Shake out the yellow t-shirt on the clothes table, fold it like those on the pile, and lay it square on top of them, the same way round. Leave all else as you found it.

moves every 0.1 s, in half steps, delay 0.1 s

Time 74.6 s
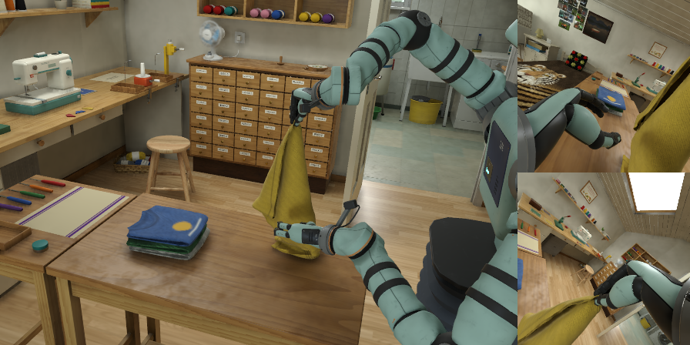C523 R525579506483591538462458582000t508532605i516539604m502544606e592525518 L527637480483536592598500518039t512486604i518435605m504434605e584631375

R493498478500504502500 L499504484
R497496486 L499500490498502500500
L500498498498502500500
hold
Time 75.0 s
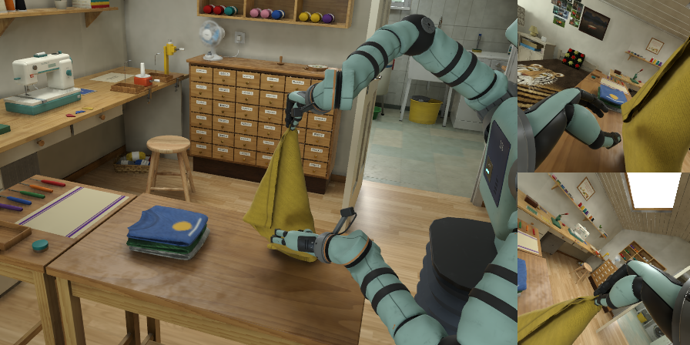C523 R523579501483591539464458583000t508532605i516539604m502544606e591527513 L526639476486537592599500515039t512486604i518435605m504434605e583628372

hold
hold
hold
L502498500
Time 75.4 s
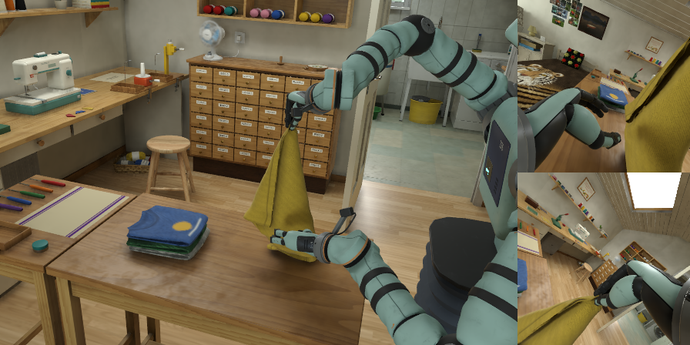C523 R523580501483591539464458583000t508532605i516539604m502544606e591527513 L526639477486537592599500515039t512486604i518435605m504434605e583628372

R504496502500502500500
R504496504
hold
hold
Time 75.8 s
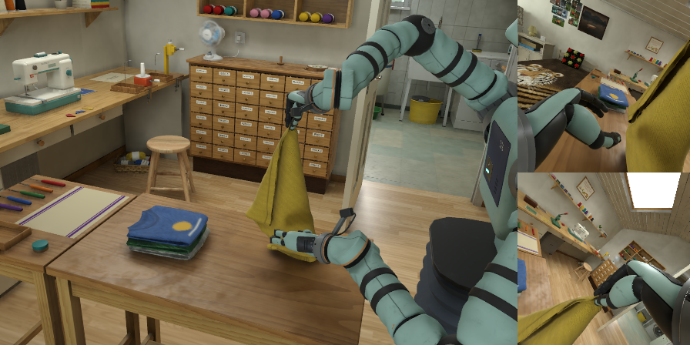C523 R523579501483590539465457583000t508532605i516539604m502544606e591527513 L526639476486537592599500515039t512486604i518435605m504434605e583628372

hold
hold
hold
hold
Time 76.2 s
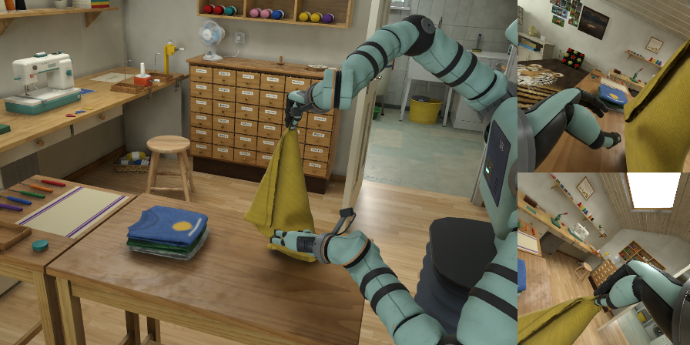C523 R523579501483591539465458583000t508532605i516539604m502544606e591527513 L526639477486537592599500515039t512486604i518435605m504434605e583628372

hold
hold
hold
hold
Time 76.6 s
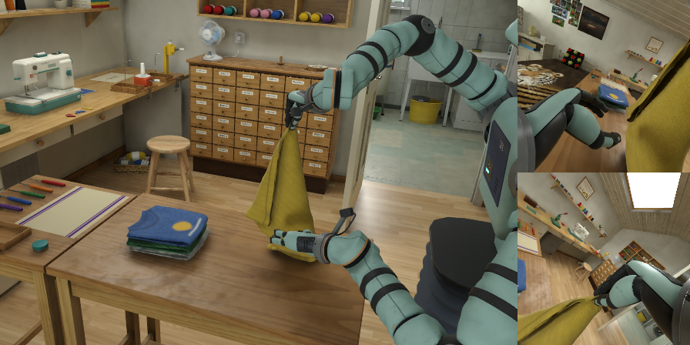C523 R523579501483591539465458583000t508532605i516539604m502544606e591527513 L526639477486537592599500515039t512486604i518435605m504434605e583628372

hold
hold
hold
hold
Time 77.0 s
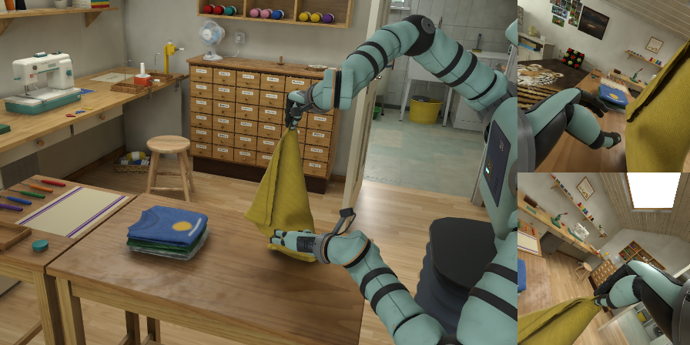C523 R523579501483591539465458583000t508532605i516539604m502544606e591527513 L526639477486537592599500515039t512486604i518435605m504434605e583628372

hold
hold
hold
hold
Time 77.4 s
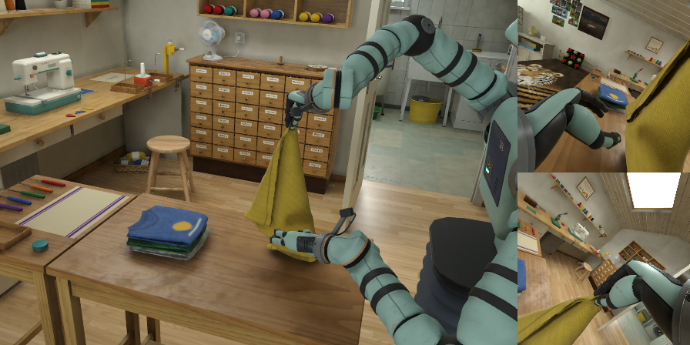C523 R523579501483591539465458583000t508532605i516539604m502544606e591527513 L526639477486537592599500515039t512486604i518435605m504434605e583628372

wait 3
L504492502
L502488502
L500484502502500500500
L500480504
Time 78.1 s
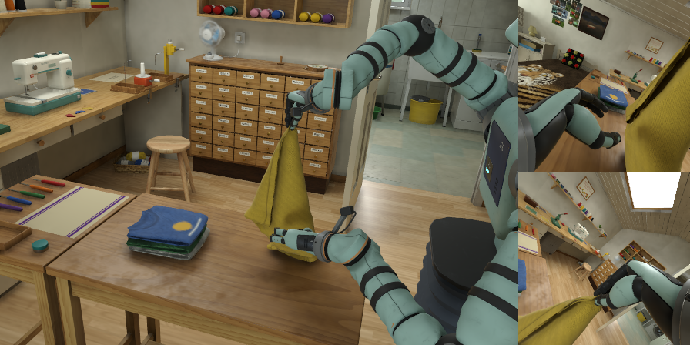C523 R523579501483591539465458583000t508532605i516539604m502544606e591527513 L526637477486537592599500515039t512486604i518435605m504434605e582628372

L500476506504500500500
L500472508504498500500
L497468510504498500500
L495464512506500502500
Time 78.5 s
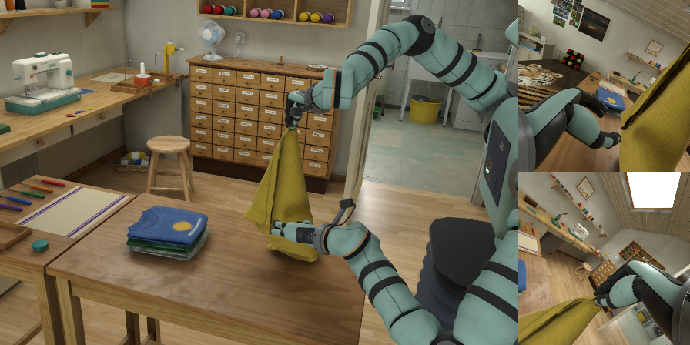C523 R523579501483591539465458583000t508532605i516539604m502544606e591527513 L525632478485534593599500516039t512486604i518435605m504434605e581628373

L493464514506500502500e481492511
L493466516506498500500e481492515
L491468518506498500500
L491468520506498502500
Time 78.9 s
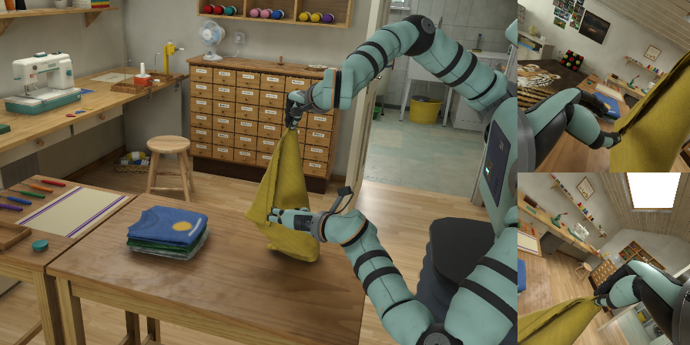C523 R523579501483591539465457583000t508532605i516539604m502544606e591527513 L522625481484530594599500516039t512486604i518435605m504434605e577626376

L491472520506498502500
L491474522506498500500
L489476523506500500500
L487476525506500502500
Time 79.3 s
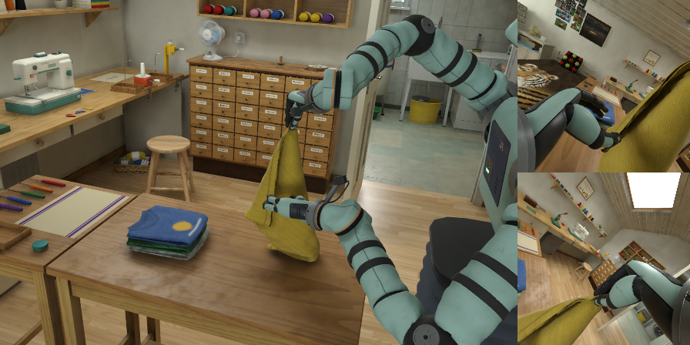C523 R523579501483591539465457583000t508532605i516539604m502544606e591527513 L520619486483525595598500517039t512486604i518435605m504434605e575627382

L487480527506500502500
L484484531
L484488531504500500500
L482492531e484496529
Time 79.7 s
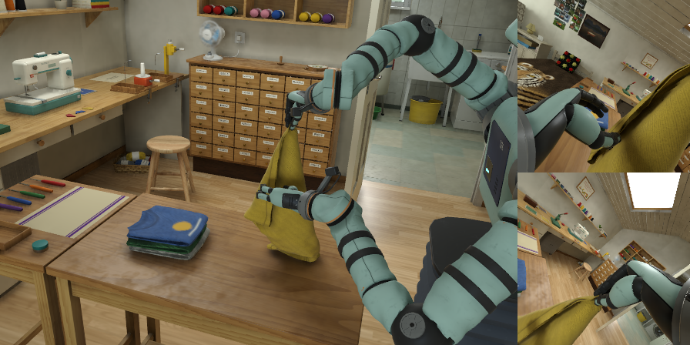C523 R523579501483591539465457583000t508532605i516539604m502544606e591527513 L515616492483522596599500517039t512486604i518435605m504434605e572627388

L482496529e482494529
L485496527e485494527
L487496525e489494525
L489498521e491494524
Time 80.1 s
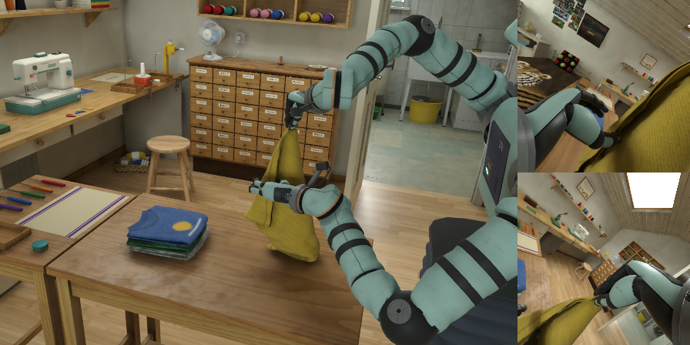C523 R523579501483591539465457583000t508532605i516539604m502544606e591527513 L511616498483521596599500517039t512486604i518435605m504434605e569626394

L491496518e491494520
L493496516e491496516
L495498510e493496512
L498496508e496498508
